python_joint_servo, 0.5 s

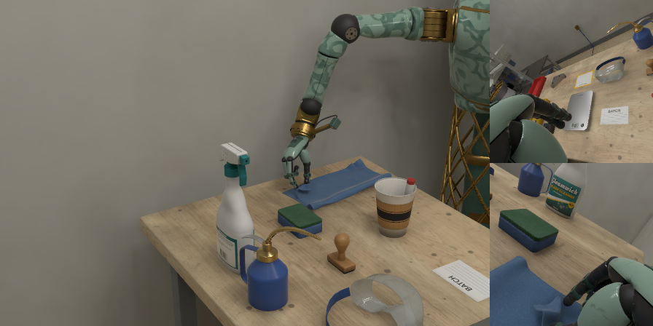R joints 107 56 -19 82 -65 40 57, 356 -462 925, 25 28 -93, 81 -58 5, 13, tips 13 21 104, 13 57 106, 5 36 62. L joints 141 5 84 83 104 87 -103, 378 -37 1297, 0 0 -100, -100 0 0, 81, tips 13 10 103, 18 -89 104, 3 -89 105. Torso joints 825. Camera 1943 -129 1739, -87 -26 -42, -27 96 -3
right.servo_j([1.859, 0.979, -0.331, 1.437, -1.136, 0.691, 0.991])
right.gripper.move(0.013)
right.move_thumb(0.013, 0.021, 0.104)
right.move_index(0.013, 0.057, 0.106)
right.move_middle(0.005, 0.036, 0.062)
left.servo_j([2.456, 0.082, 1.461, 1.452, 1.818, 1.511, -1.791])
left.gripper.move(0.081)
left.move_thumb(0.013, 0.010, 0.103)
left.move_index(0.018, -0.089, 0.104)
left.move_middle(0.003, -0.089, 0.105)
torso.move(0.825)

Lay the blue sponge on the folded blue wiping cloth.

right.servo_j([1.938, 0.955, -0.395, 1.483, -1.121, 0.673, 0.974])
right.move_thumb(0.013, 0.021, 0.105)
right.move_middle(0.005, 0.037, 0.062)
left.servo_j([2.456, 0.083, 1.461, 1.453, 1.818, 1.510, -1.791])
